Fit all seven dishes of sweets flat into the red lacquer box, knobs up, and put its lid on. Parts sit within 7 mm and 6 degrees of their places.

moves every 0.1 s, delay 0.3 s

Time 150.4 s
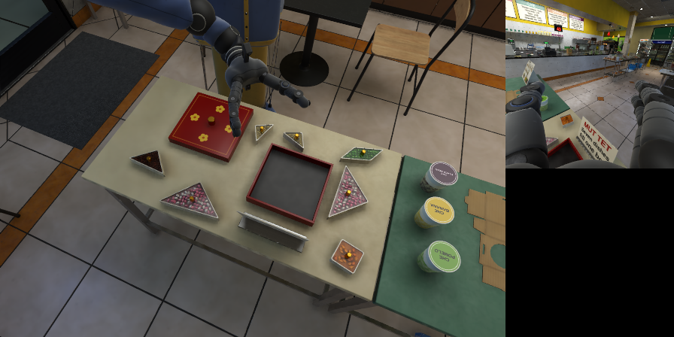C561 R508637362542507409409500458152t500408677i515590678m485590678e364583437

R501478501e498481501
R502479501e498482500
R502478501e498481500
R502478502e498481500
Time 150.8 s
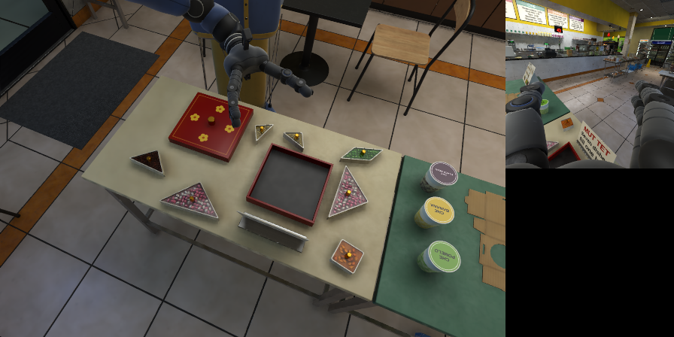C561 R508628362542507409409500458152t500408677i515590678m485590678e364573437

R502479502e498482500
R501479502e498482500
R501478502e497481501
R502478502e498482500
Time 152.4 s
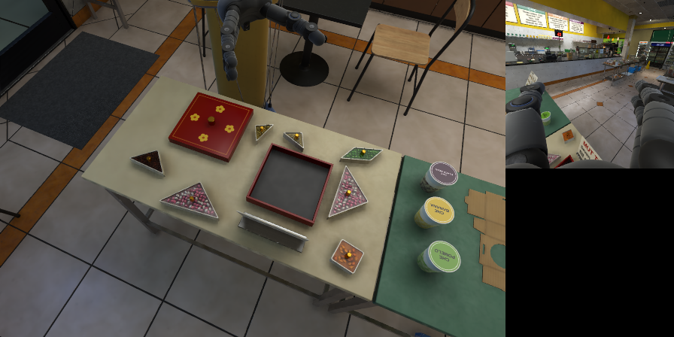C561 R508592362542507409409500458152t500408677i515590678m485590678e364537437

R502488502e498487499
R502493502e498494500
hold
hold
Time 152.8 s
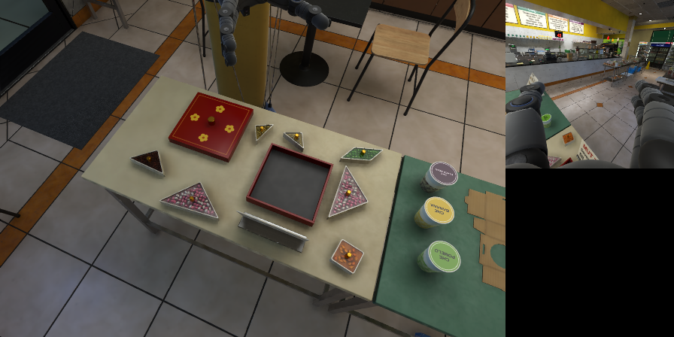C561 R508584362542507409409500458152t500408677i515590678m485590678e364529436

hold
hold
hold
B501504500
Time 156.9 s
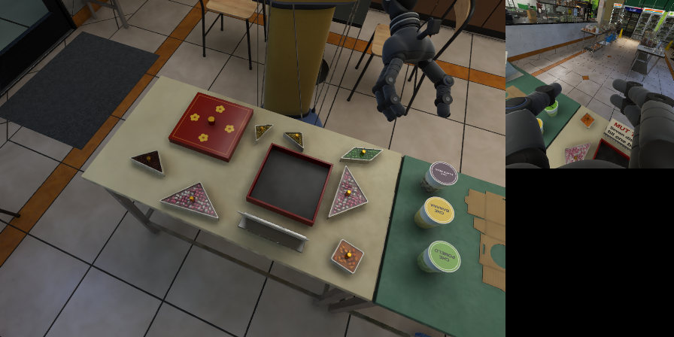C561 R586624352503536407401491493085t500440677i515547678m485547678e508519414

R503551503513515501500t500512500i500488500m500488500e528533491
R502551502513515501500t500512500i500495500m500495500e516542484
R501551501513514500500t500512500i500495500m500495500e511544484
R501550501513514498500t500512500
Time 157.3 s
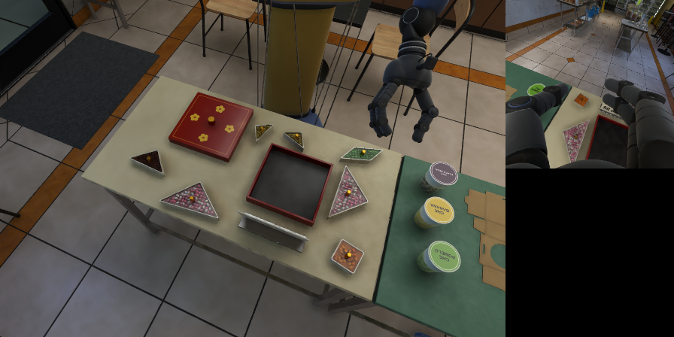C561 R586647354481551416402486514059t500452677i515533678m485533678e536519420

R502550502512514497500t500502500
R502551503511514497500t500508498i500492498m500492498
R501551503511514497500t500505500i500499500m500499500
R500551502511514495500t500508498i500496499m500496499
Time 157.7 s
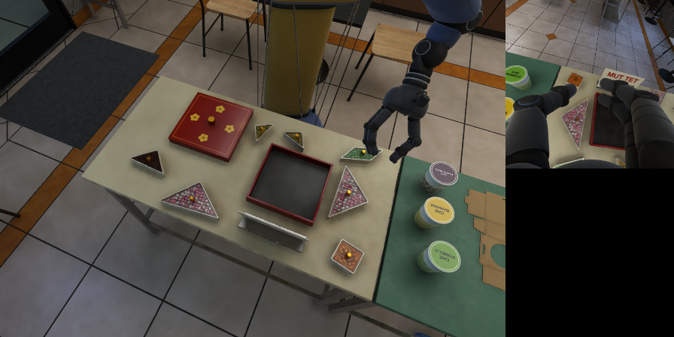C561 R587671354465566434407482532036t500467677i515526678m485526678e542537413

R500551502511514494500t500500501i500503501m500503501
R499552503511514494500t500500501
R499551503509514493500t500499501e498547494
R499551503509514492500
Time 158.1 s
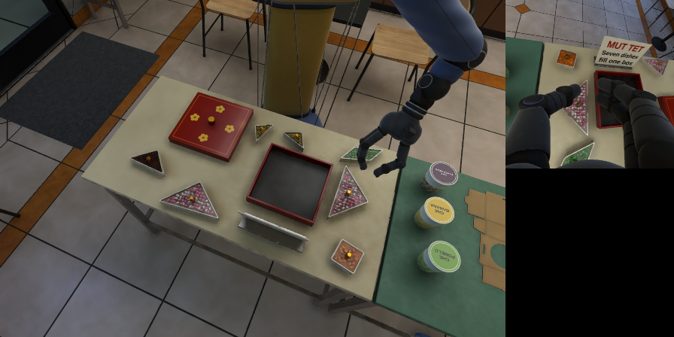C561 R587694355456577455415480548026t500474676i515522677m485522677e543558408

R499548503508512492500
R498543503507511493500
R499532503505508494500
R499521502502505496500
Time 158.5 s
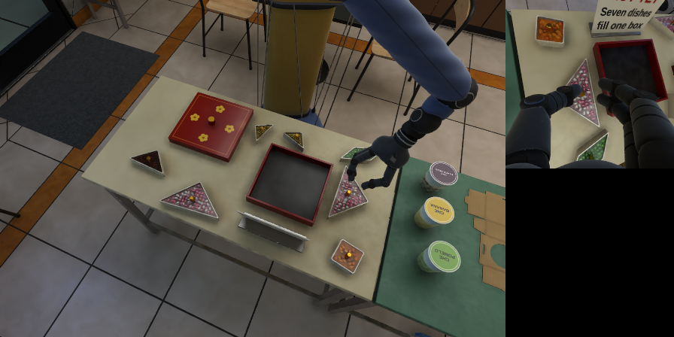C561 R587718357456587478425479563028t500474677i515524678m485524678e542579405

R500510501
hold
R501499501500500500500
hold
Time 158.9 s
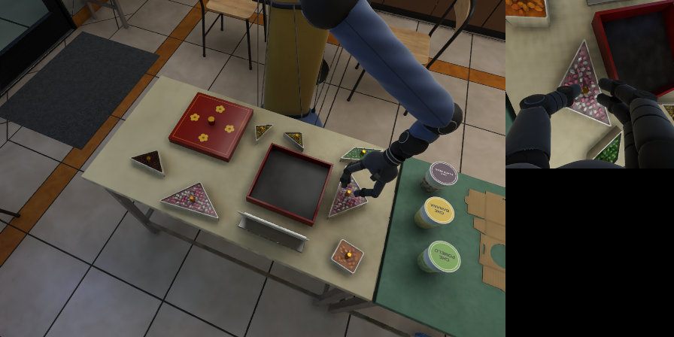C561 R586733357461592490432479571028t500474677i515524678m485524678e539592404

hold
hold
hold
hold
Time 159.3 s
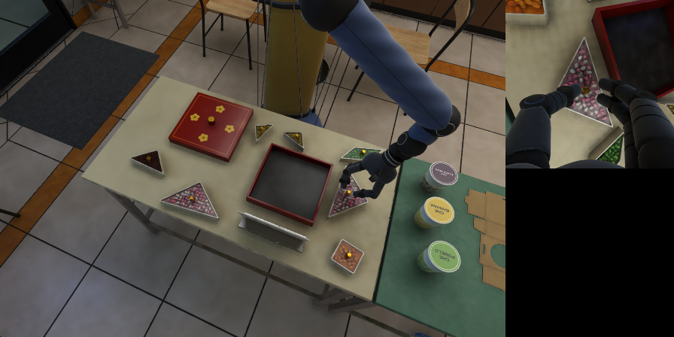C561 R586734357461592490433479571028t500474677i515524678m485524678e539593404

R501497502
hold
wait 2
R499507499500500499500t500505500i500495500m500495500
R499515496
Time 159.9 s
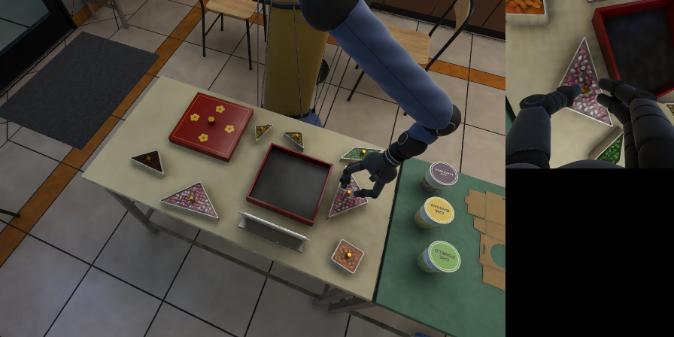C561 R586734358461592490433479571028t500474677i515524678m485524678e539593404

R499516497t500505500i500495500m500495500
R500511499t500505500i500495500m500495500
R500506500t500505500i500495500m500495500
R500503502t500505500i500495500m500495500
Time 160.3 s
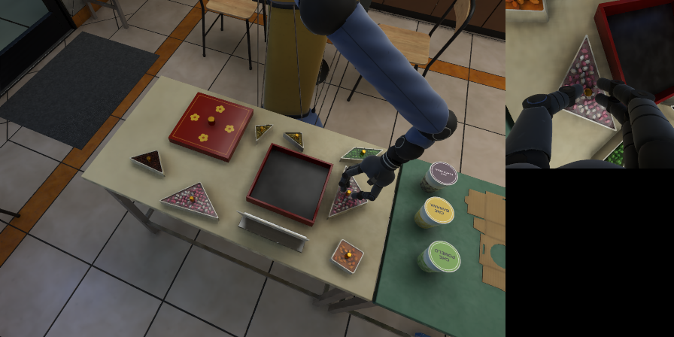C561 R586738356462592491432480571020t500478677i515520678m485520678e539596404

Rt500505500i500495500m500500499
Rt500504500i500495500
Rt500499500i500495500
Ri500495500
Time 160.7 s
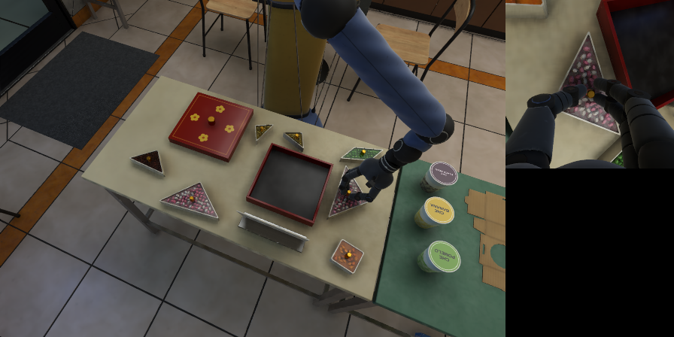C561 R586741356462592490432480571009t500484676i515515678m485517679e540599405

Rt500503499i500497499m500497499
Rt500513495i500492496m500490497
Rt500521491i500486493m500484494
Rt500520491m500484494
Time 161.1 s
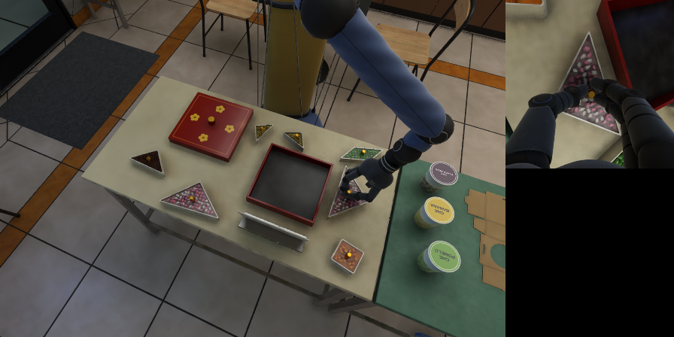C561 R586741356462592490432480571006t500485676i515509678m485519678e540599405

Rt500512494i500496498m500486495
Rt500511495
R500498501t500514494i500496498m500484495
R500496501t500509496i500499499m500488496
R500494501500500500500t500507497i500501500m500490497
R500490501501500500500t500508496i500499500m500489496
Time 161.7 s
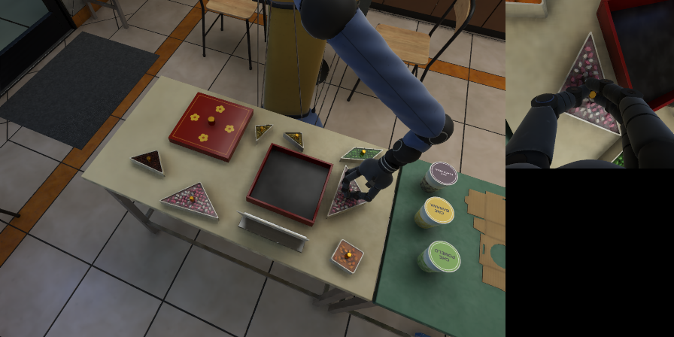C561 R586741356462592490432480571000t500489675i515502675m485518678e540599405

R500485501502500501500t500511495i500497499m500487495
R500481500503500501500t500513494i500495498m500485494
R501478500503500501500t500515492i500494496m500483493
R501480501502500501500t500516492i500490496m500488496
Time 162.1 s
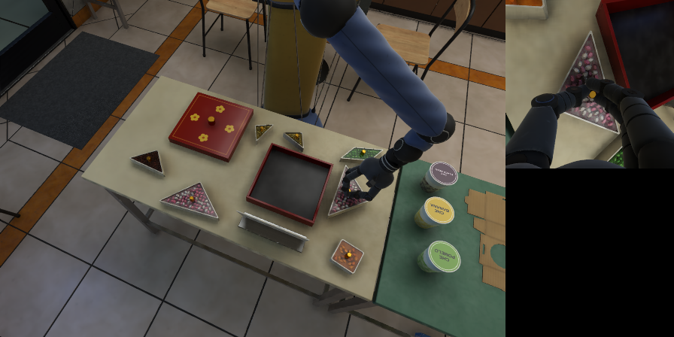C561 R586739356462592491432479570000t500489676i515503675m485518678e539598405

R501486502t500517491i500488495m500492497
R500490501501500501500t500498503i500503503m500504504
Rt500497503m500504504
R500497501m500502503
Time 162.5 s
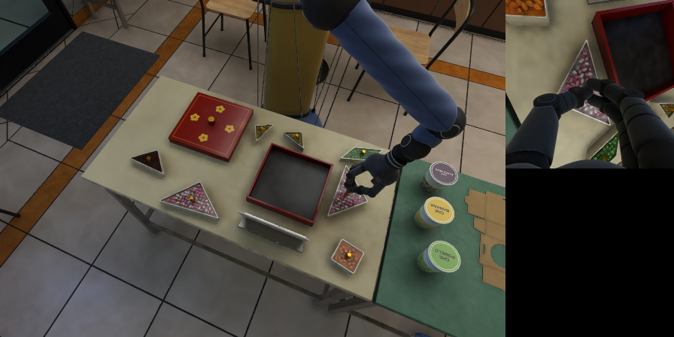C561 R586731356461592494432476570000t500495673i515504675m485506674e540593404

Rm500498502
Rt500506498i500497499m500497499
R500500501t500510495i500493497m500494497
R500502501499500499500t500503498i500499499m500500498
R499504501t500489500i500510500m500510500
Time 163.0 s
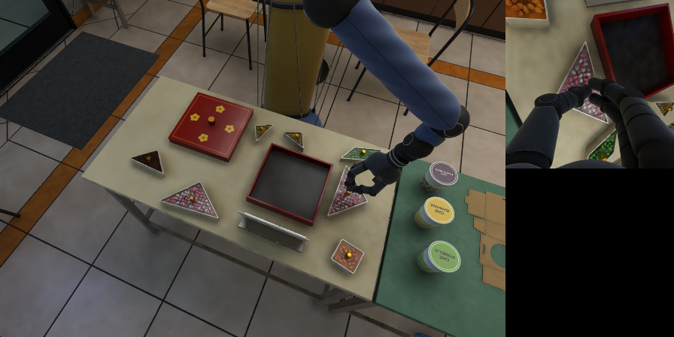C561 R586729356460592495433475569000t500492676i515506678m485508678e540591404

R499505501498500500500t500480501i500514500m500515501
R499505502498500500500i500515501m500515502
R500505502498500499500t500489501i500512501m500510501
R499505501
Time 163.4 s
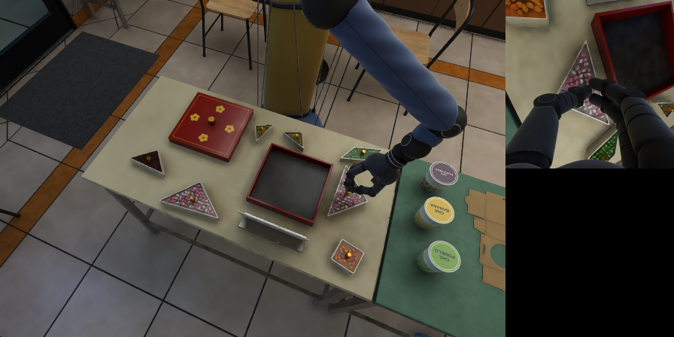C561 R586731356461592494432476570000t500489675i515510677m485512677e539592404

R499506502498500500500
R499505502498500500500
R500503502
hold
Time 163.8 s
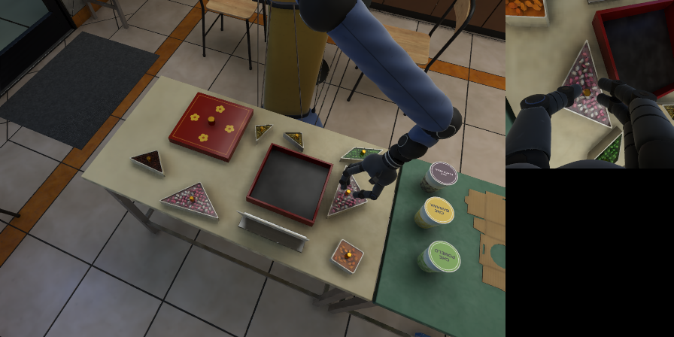C561 R585734356462592492432478570027t500475677i515524678m485524678e538593404

hold
hold
R501507502499500499500t500505500i500495500m500495500
R502515502
R501516502t500505500i500495500m500495500
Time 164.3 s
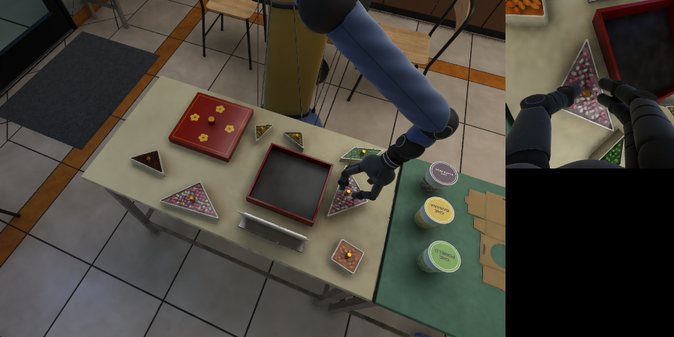C561 R585735356462592491432479571028t500474677i515524678m485525678e538594404

R501511501t500505500i500495500m500495500
R500506501t500505500i500495500m500495500
R499505502t500503501i500495500m500499500
Rt500503501i500495500
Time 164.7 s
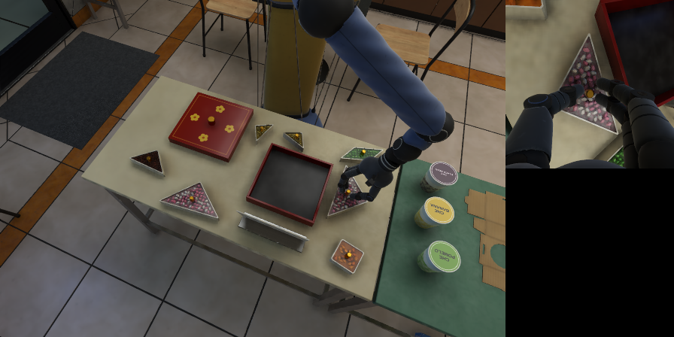C561 R586740357463592490432480571019t500479677i515520678m485520678e539598405

Rt500502501i500495500
Rt500503501i500495500
Rt500497501i500495500
R498504502t500498501i500499500m500497499
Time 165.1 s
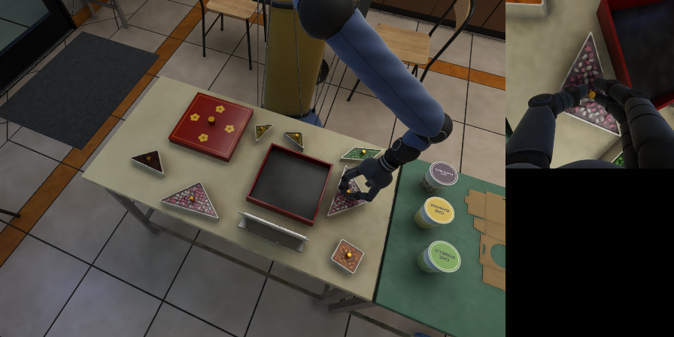C561 R586741356463592489432481571008t500486676i515514678m485519679e539599405

Rt500506497i500494497m500491497
Rt500515493i500488494m500484494
Rt500521490i500484492m500480492
Ri500489494
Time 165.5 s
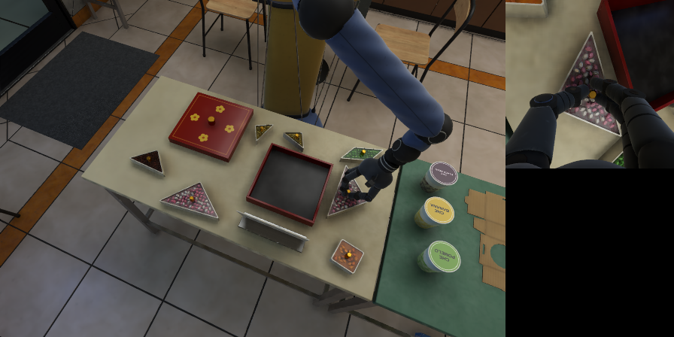C561 R586741356463592490432481571004t500488675i515509678m485520678e539599405

hold
hold
R498502502
R498500502
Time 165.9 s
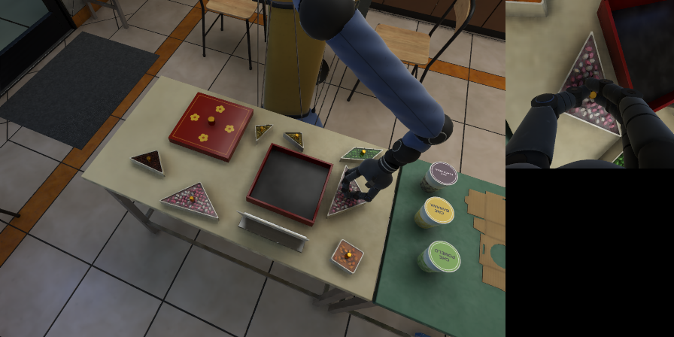C561 R586742356463592490432480571000t500490675i515501674m485519678e539599405

R498497502e504498500
R499493501500500501500e505498501
R500486501501500501500e502494501
R500481501502501501500i500492496m500479492
R500477500503501501500
R500479501
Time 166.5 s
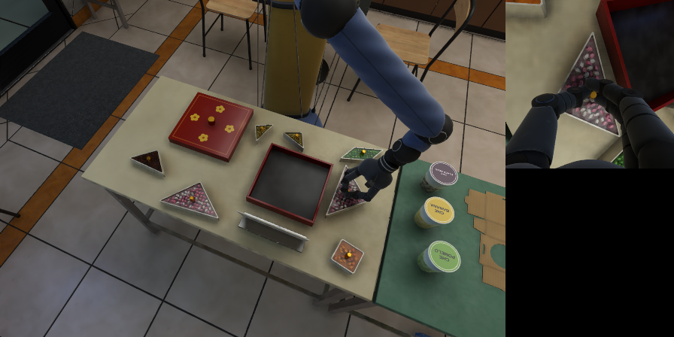C561 R585741356462592491432479570000t500491674i515502674m485519678e540598405

R500483501501500500500
R500489501501500501500
R500493501501500501500
hold
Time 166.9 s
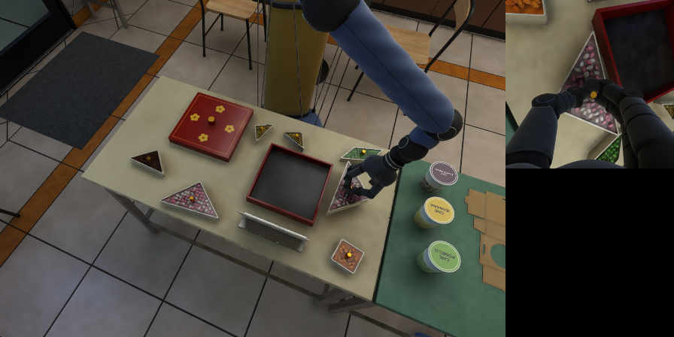C561 R586733356461592494433476570000t500491674i515502674m485519678e540593404

hold
hold
R499493501500499500500
R497488501500497500500
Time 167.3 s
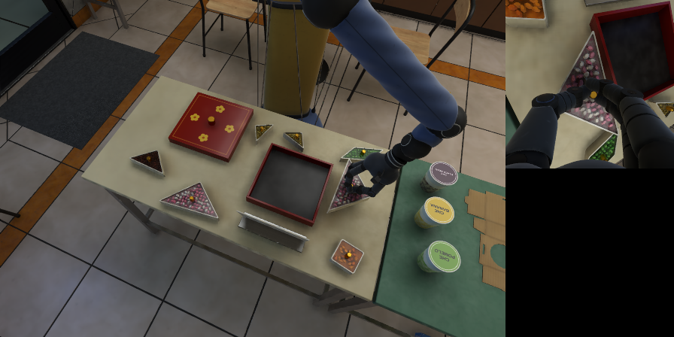C561 R585730356461592495433475570000t500491674i515502674m485519678e540591404

R491481500500492500500
R485478501500487500500
R480480501501484500500
R477486501501482500500
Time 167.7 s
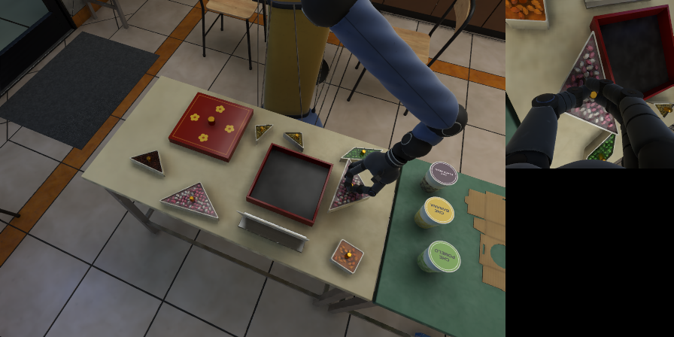C561 R585728356461592494431475568000t500491674i515502674m485519678e538589404

R476491500501481500500
R478495500501481500500
R478498501500481500500
R477498501500481500500e462496496
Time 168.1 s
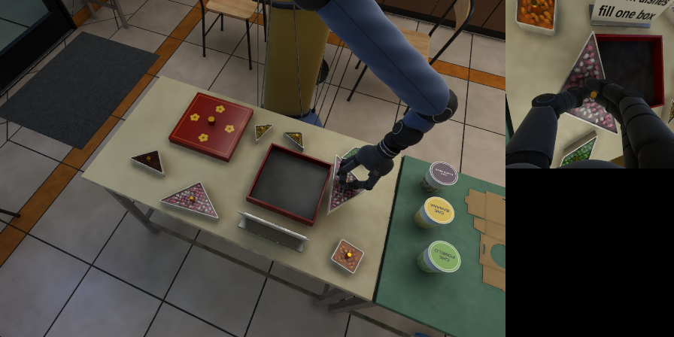C561 R577721356463592485417475551000t500491674i515502674m485519678e527578401

R477498501501481500500e455506495
R477499501501481500500e453510496
R476498500500481500500e455501499
R477500501500481500500e453504501
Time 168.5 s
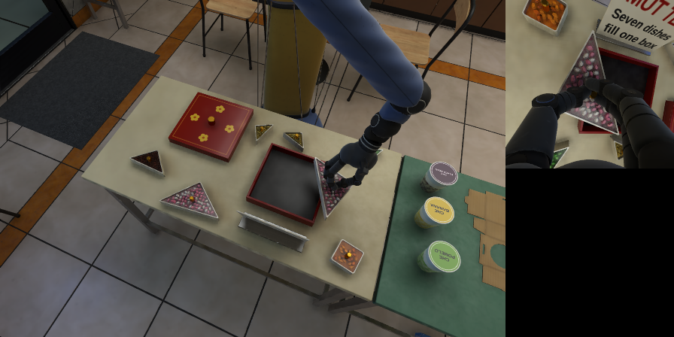C561 R567720355469592475406475524000t500491674i515502674m485519678e513572399

R478497501500481500500e450507502
R477497501500481500500e451502504
R477498501500480500500e448508506
R477498501500481500500e447510508
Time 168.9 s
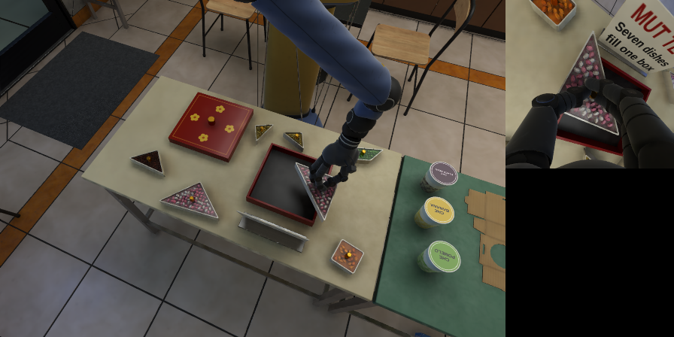C561 R556721355477592468403475496000t500491674i515502674m485519678e493573399

R476499501500481500500e451503510
R478498501500481499500t500517491i500491496m500478491e450505512
R477498501500481499500e445511515
R476498501500481500500
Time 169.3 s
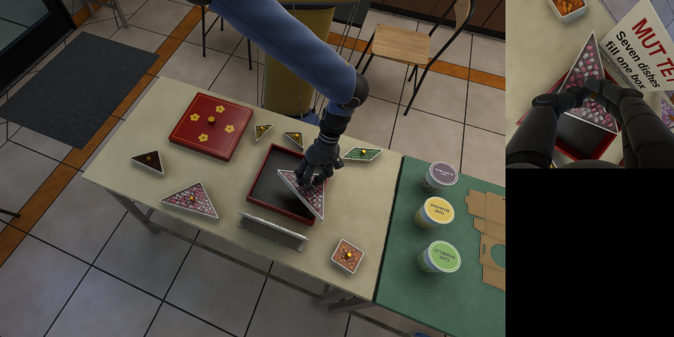C561 R546721354487592463409475468000t500491674i515502674m485519678e471575401

R478500501500481500500
R480503501500483500500
R485507501500488500500
R492510501501493499500
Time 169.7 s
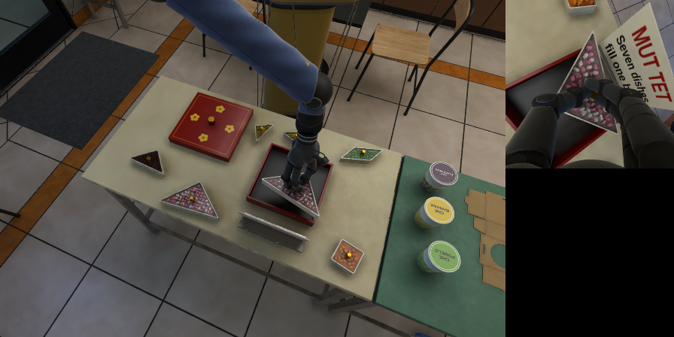C561 R536721354499592461422475443000t500491674i515501674m485519678e451576407

R497509501501497499500
R499506501500499500500
R501502501
hold
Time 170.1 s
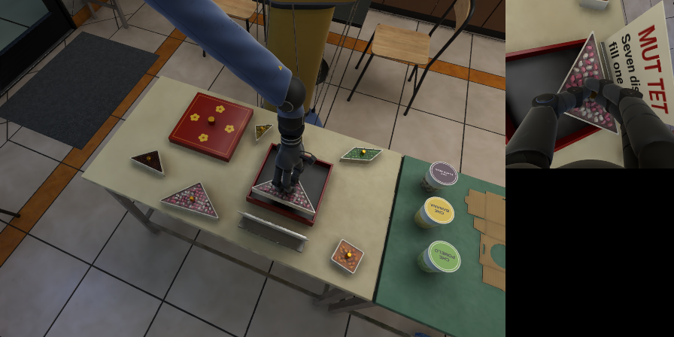C561 R529724354507592462434475429000t500491674i515501674m485519678e440577411

hold
hold
hold
hold
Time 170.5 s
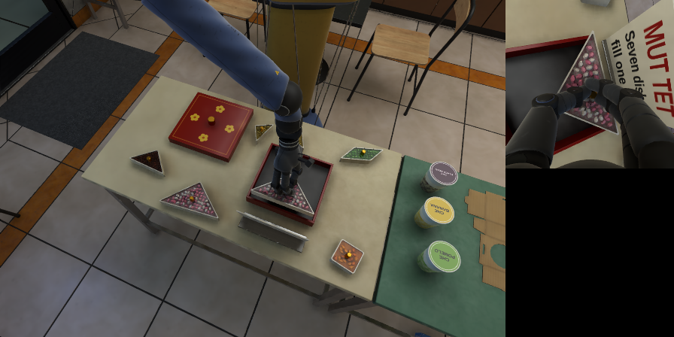C561 R529727354507592462435476428000t500491674i515501674m485519678e440579411

R502497501
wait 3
R500501502498500501500
R500505502
R500508501499500501500
